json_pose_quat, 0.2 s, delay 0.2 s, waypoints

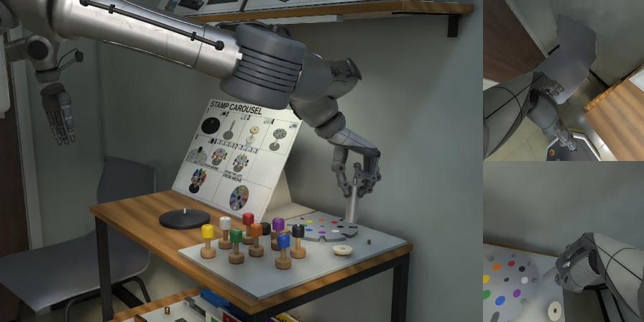R 743 -329 924, 0 0 -100, 90 -44 0, 13, tips 16 35 133, 27 68 136, 7 60 133, -10 44 68. L 390 372 1003, 9 -49 -86, -20 -86 47, 104, tips 9 10 133, 25 -112 135, 6 -113 135, -11 -113 131. Base. Camera -110 -1051 1238, 59 78 -22, 79 -61 -1
{"right": {"position": [0.743, -0.329, 0.924], "rotation": [0.002, 0.850, 0.527, -0.001], "gripper": 0.013, "thumb": [0.016, 0.035, 0.133], "index": [0.027, 0.068, 0.136], "middle": [0.007, 0.060, 0.133], "ring": [-0.010, 0.044, 0.068]}, "left": {"position": [0.390, 0.372, 1.003], "rotation": [0.251, 0.962, -0.084, 0.068], "gripper": 0.104, "thumb": [0.009, 0.010, 0.133], "index": [0.025, -0.112, 0.135], "middle": [0.006, -0.113, 0.135], "ring": [-0.011, -0.113, 0.131]}, "base": [0.000, 0.000, 0.000]}

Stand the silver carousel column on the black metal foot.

{"right": {"position": [0.705, -0.256, 0.926], "rotation": [0.000, 0.762, 0.647, -0.002], "gripper": 0.000, "thumb": [0.018, 0.057, 0.125], "index": [0.023, 0.049, 0.129], "middle": [0.007, 0.058, 0.132], "ring": [-0.010, 0.044, 0.063]}, "left": {"rotation": [0.251, 0.962, -0.086, 0.068]}, "base": [0.001, 0.000, 0.000]}
